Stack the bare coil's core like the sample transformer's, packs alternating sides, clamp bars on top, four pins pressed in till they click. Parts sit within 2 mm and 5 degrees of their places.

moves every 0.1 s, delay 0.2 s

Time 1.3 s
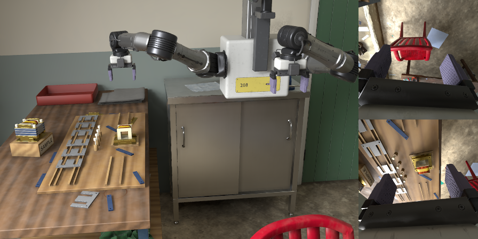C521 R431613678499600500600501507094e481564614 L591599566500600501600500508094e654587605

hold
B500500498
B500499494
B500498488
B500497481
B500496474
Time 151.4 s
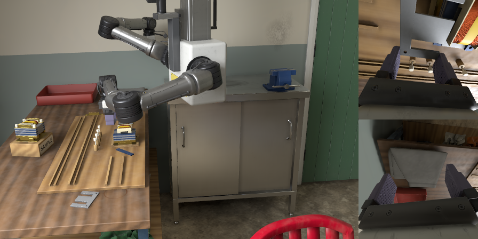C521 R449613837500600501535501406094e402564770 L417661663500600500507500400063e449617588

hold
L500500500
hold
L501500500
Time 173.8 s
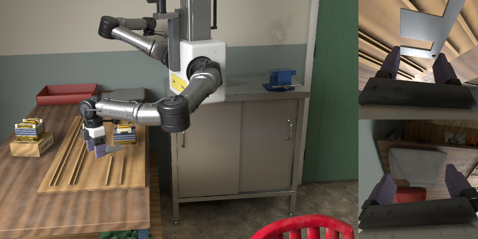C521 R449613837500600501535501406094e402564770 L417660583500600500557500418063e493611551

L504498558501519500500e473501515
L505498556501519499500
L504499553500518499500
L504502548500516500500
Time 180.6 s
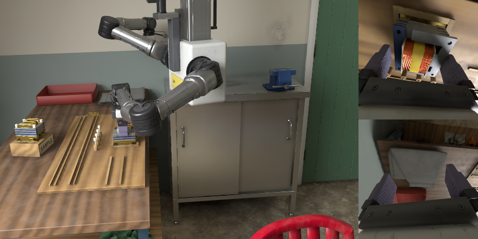C521 R449613837500600501535501406094e402564770 L433664648500600505510505401094e465622570

L500502503497500499500
L500501503
L500501501
hold
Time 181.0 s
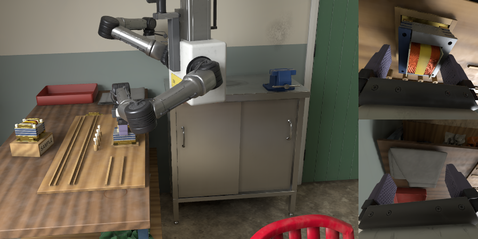C521 R449613837500600501535501406094e402564770 L433665649501600500509500400094e462621573

L501504497
L501507495
L501513495e505503496
L500516497
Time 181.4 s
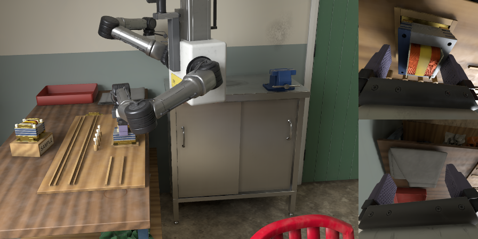C521 R449613837500600501535501406094e402564770 L433667649501600500509500400094e463622572

L500516499
L500513500
hold
L500502500
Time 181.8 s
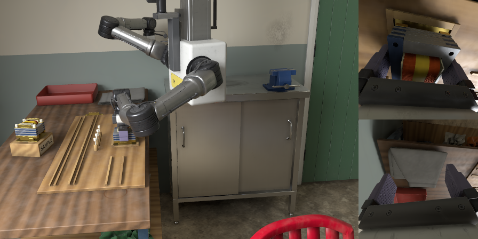C521 R449613837500600501535501406094e402564770 L433672648501600500509500400094e464624572

hold
hold
L500500500500500500476
hold
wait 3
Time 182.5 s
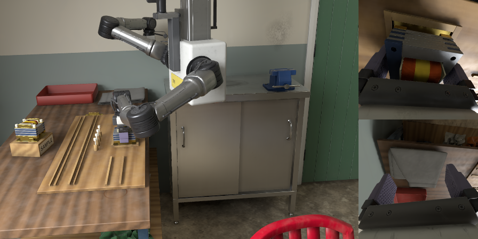C521 R449613837500600501535501406094e402564770 L434673648501600500509500400092e464625572

hold
hold
hold
hold
hold
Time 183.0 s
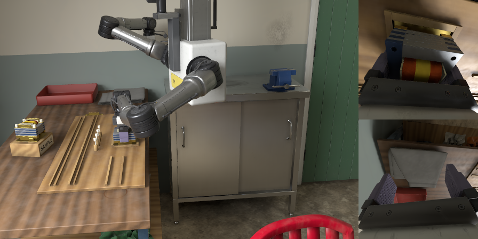C521 R449613837500600501535501406094e402564770 L434673648501600500509500400080e464625572

L500499500500500500514
L500499500500500500510
hold
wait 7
L500495500
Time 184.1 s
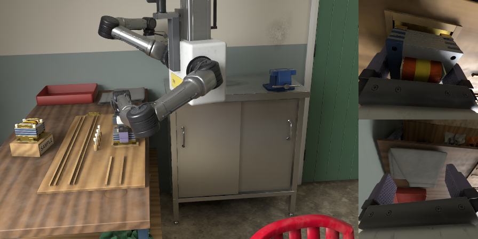C521 R449613837500600501535501406094e402564770 L434673648501600500509500400090e464625572

L500488499
L500478499
L501470499
L500469500
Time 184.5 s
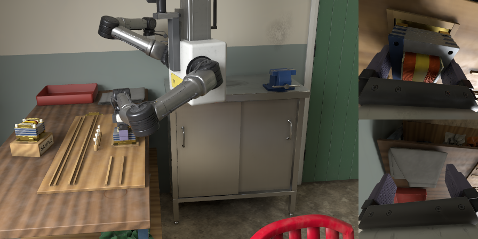C521 R449613837500600501535501406094e402564770 L434670648501600500509500400090e464623572

L499475500
L499484500
L500493500
hold
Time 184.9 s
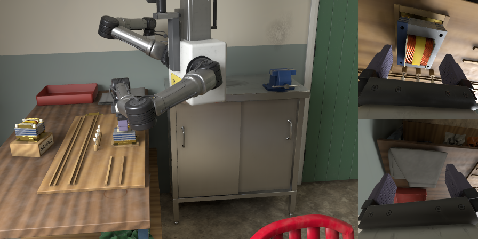C521 R449613837500600501535501406094e402564770 L433658648501600500509500400090e463617571

hold
hold
L500494500
L500486500
L500477500
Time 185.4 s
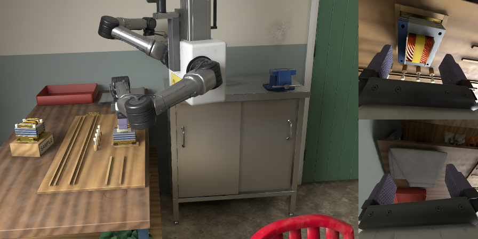C521 R449613837500600501535501406094e402564770 L434657648501600500509500400090e462616571

L499474500
L499476500
L500483500
L500491500
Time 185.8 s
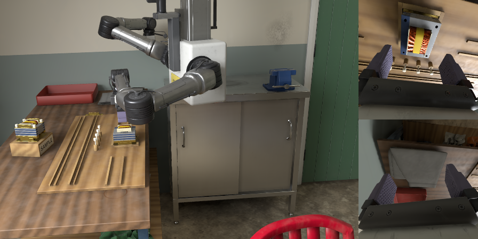C521 R449613837500600501535501406094e402564770 L433647647501600500509500400090e461611571

L500497500
hold
hold
B499500497
B496501487
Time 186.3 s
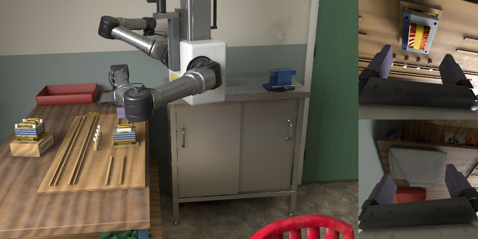C521 R449613837500600501535501406094e402564770 L433645648501600500509500400090e461609571

B491503473
B485504458
B481505445
B477505435
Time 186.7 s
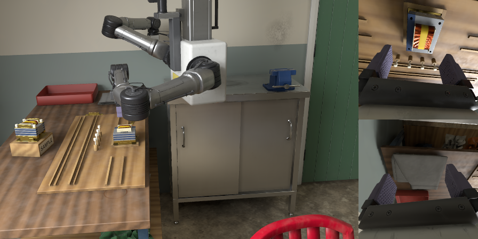C521 R461613841500600501529501404094e410564778 L433645653501600500503500400090e456609576

B475504428
B473503423
B472502422
B472500424
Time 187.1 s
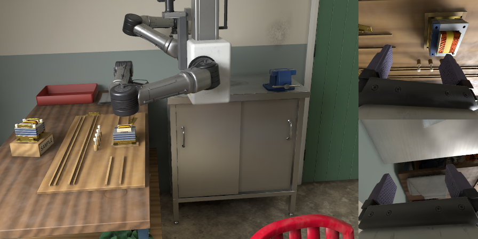C521 R502613851500600501509501400094e439564799 L437645672501600500483500402090e443609592

B474498429
B478497436
B482497446
B486497459
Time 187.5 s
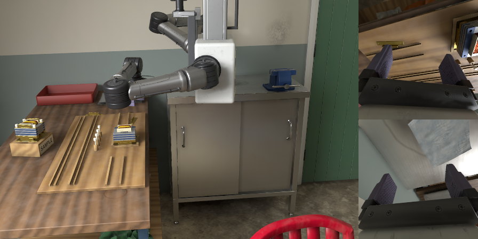C521 R545613854500600501489501401094e473564817 L445645693501600499463500407090e434609613

B491498473
B496499487
hold
hold
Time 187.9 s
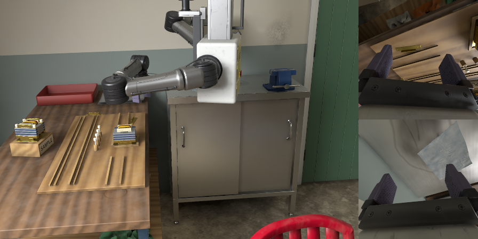C521 R563613853500600501480501402094e488564822 L449645702501600499455500411090e431609623

hold
hold
hold
hold
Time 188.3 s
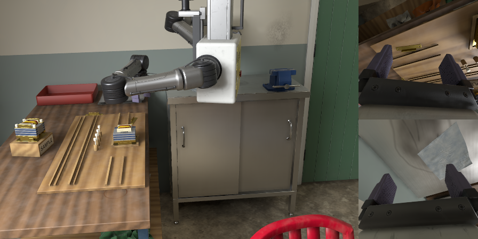C521 R563613853500600501480501402094e487564822 L449645701501600499455500411090e431609622

hold
L498503503500505500460
L495507506500512500460
L492511511500521500460
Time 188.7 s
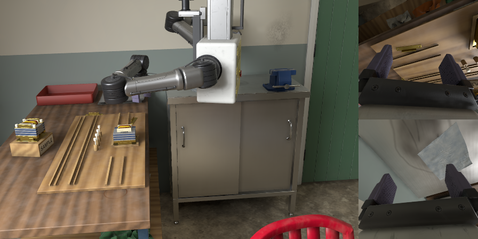C521 R563613853500600501480501402094e487564822 L448645702501600499453500412090e431609623

L488514514500529500460
L485518517500537500460
L484522518501542500460
L484525519501543500460
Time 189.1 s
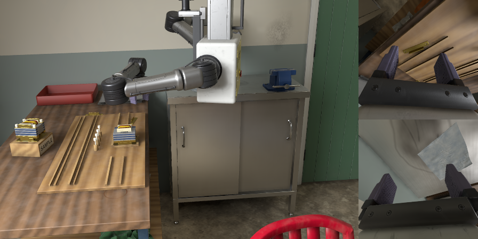C521 R563613853500600501480501402094e487564822 L444651707501600499423500437060e431612627

L484527519501543501467
L485527517500539501500
L488526515500533500500
L492522510500521500500e500504509
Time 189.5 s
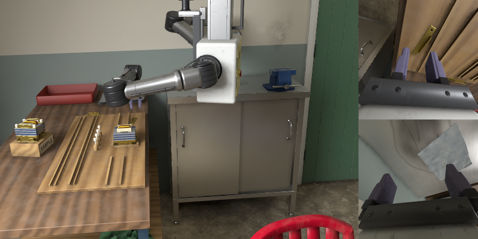C521 R563613853500600501480501402094e487564822 L438660714500600500401500485029e431616632

L496517505500511500500e500503504
L498509501
L499503500
L500500500501500501500
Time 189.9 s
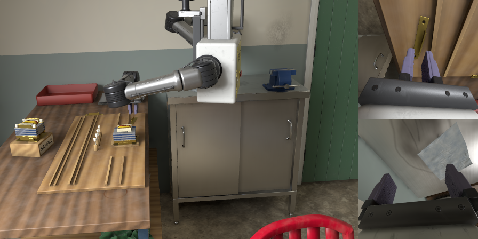C521 R563613853500600501480501402094e487564822 L435669717500600499401501512018e431618636

hold
L500500500500500500500
hold
hold
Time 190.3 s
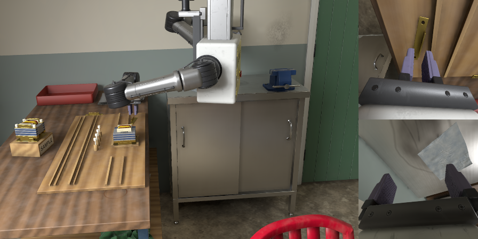C521 R563613853500600501480501402094e487564822 L435669717500600500401500512018e431619636

L499504500500501500495
L498509500
L498514500500501500500
L498516500500501500505
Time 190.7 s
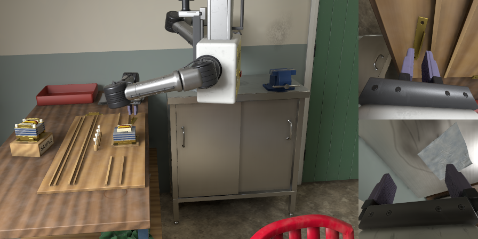C521 R563613853500600501480501402094e487564822 L434670717500600499401500513018e431619636

L499515500
L499511500
L500506500
hold
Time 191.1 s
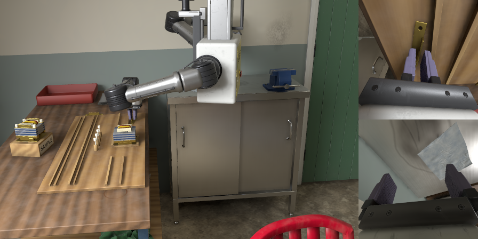C521 R563613853500600501480501402094e487564822 L434676717500600499401500514013e432622636

hold
L500500500
hold
hold
L500500500500500500487
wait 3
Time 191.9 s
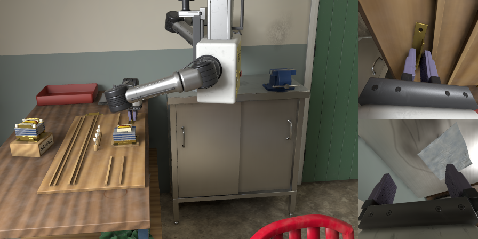C521 R563613853500600501480501402094e487564822 L434677717500600499401500514011e432623636

hold
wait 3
L500493499
L500487497500499500500
L499482489500494500500
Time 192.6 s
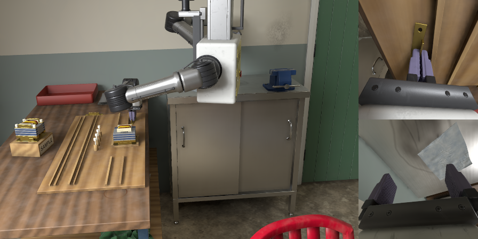C521 R563613853500600501480501402094e487564822 L434677717500600499401500514002e432623636

L500482478500488500500
L499480465500479500500
L498480456500472500500
L497481450500468499500
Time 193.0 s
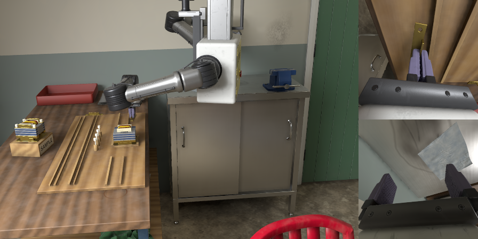C521 R563613854500600501480501402094e487564822 L434671713500600500400500505002e432620631

L497482448500467499500e513489449
L497484447499467499500e516488448
L497485446499467500500e520489448
L498486446499467500500e524491448
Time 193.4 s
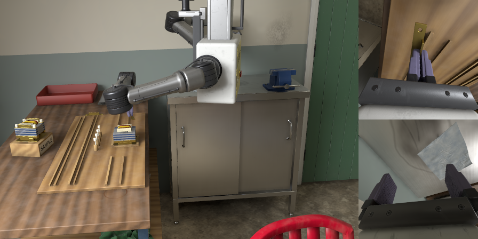C521 R563613853500600501480501402094e487564822 L433662691500600500409500458002e438615606

L498486446500467500500e527488451
L498488446500467499500
L497489444500466499500
L498491444499465500500
